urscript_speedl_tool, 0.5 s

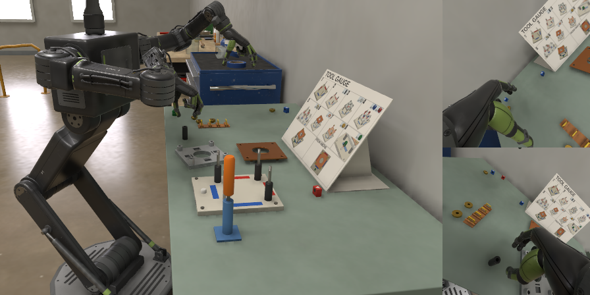R -117 410 1338, 0 100 0, 99 0 14, 42, tips 14 18 124, 24 75 126, 7 76 126, -10 40 66, -22 39 60. L 76 270 1571, 0 100 0, -99 0 10, 96, tips 15 12 123, 24 -105 124, 6 -106 125, -10 -40 66, -21 -39 60. Base. Camera 517, 1 37 93, 100 -2 0

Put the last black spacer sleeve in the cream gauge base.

speedl(in_tool([0.034, -0.016, 0.037, 0.01, 0.00, -0.02]), a=5) # right
rq_move(143) # right
set_thumb([0.000, 0.000, 0.000]) # right
set_index([0.000, 0.000, 0.000]) # right
set_middle([0.000, 0.000, 0.000]) # right
set_ring([0.000, 0.000, 0.000]) # right
set_little([0.000, 0.000, 0.000]) # right
speedl(in_tool([0.001, 0.000, 0.000, 0.00, 0.00, 0.00]), a=5) # left
rq_move(0) # left
set_thumb([0.000, 0.000, 0.000]) # left
set_index([0.000, 0.000, 0.000]) # left
set_middle([0.000, 0.000, 0.000]) # left
set_ring([0.000, 0.000, 0.000]) # left
set_little([0.000, 0.000, 0.000]) # left
set_base([0.000, 0.000, 0.000])
